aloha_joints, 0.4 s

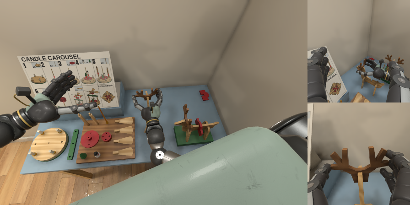R joints -12 12 -43 107 55 -2 91, 529 -152 198, 98 -19 -3, -19 -98 0, 122, tips 0 -69 144, 23 62 146, 0 70 145, -23 56 149. L joints 4 30 10 126 -67 11 138, 476 97 414, 36 -93 -7, -93 -36 -5, 126, tips 0 76 145, 23 -74 147, 0 -74 147, -23 -74 147. Torso joints 864. Base. Camera 118 -25 778, 51 -21 -83, -37 -93 0
[0.077, 0.516, 0.181, 2.207, -1.175, 0.185, 2.415, 1.00, 0.000, 0.076, 0.145, 0.023, -0.074, 0.147, 0.000, -0.074, 0.147, -0.023, -0.074, 0.147, -0.212, 0.212, -0.745, 1.864, 0.962, -0.032, 1.582, 0.97, 0.000, -0.069, 0.144, 0.023, 0.062, 0.146, 0.000, 0.070, 0.145, -0.023, 0.056, 0.149, 0.864, 0.000, 0.000, 0.000]

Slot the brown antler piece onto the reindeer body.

[0.077, 0.516, 0.181, 2.207, -1.175, 0.185, 2.415, 1.00, 0.000, 0.076, 0.145, 0.023, -0.074, 0.147, 0.000, -0.074, 0.147, -0.023, -0.074, 0.147, -0.213, 0.211, -0.746, 1.863, 0.962, -0.031, 1.582, 1.00, 0.000, -0.073, 0.144, 0.023, 0.067, 0.146, 0.000, 0.074, 0.145, -0.023, 0.060, 0.149, 0.864, 0.000, 0.000, 0.000]
